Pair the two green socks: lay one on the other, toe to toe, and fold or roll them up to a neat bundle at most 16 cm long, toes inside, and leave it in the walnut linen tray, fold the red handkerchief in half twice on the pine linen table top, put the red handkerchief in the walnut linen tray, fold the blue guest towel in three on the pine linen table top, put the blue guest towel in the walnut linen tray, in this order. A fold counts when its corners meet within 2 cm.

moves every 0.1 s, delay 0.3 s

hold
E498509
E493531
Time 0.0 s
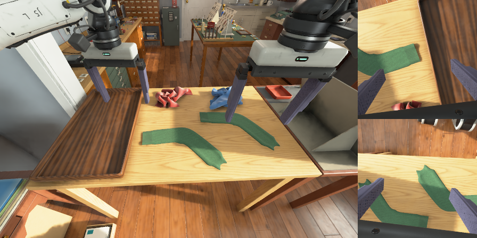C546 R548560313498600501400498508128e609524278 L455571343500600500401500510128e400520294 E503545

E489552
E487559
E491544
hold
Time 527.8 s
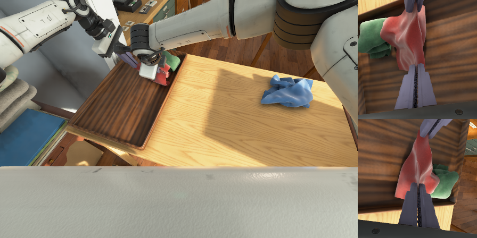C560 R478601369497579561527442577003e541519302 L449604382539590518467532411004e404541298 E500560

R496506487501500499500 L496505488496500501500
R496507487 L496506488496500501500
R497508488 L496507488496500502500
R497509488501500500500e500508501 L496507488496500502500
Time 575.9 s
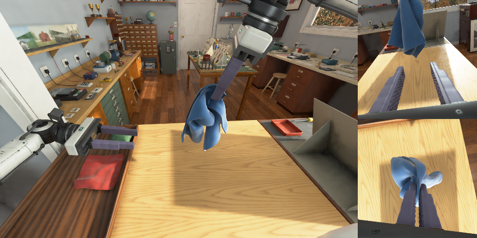C536 R528544337473595517531492595007e606511297 L461580333598518506505504400051e393567254 E478536

hold
hold
hold
hold
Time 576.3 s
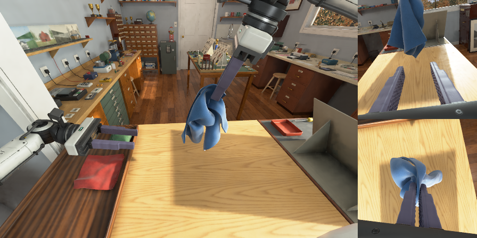C536 R528544337473595517531492595007e606511297 L461580333598518506505504400051e393567254 E478536

hold
hold
hold
hold
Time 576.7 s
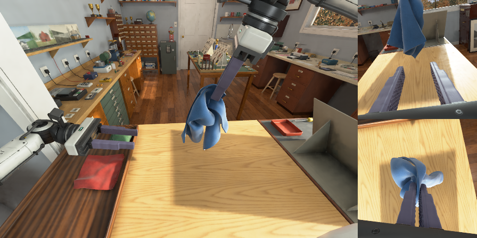C536 R528544337473595517531492595007e606511297 L461580333598518506505504400051e393567254 E478536

hold
hold
hold
hold
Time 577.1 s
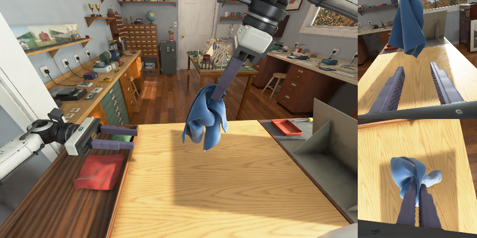C536 R528544337473595517531492595007e606511297 L461580333598518506505504400051e393567254 E478536

hold
hold
hold
hold
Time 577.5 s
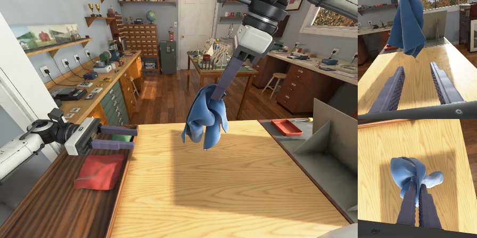C536 R528544337473595517531492595007e606511297 L461580333598518506505504400051e393567254 E478536

hold
hold
hold
hold
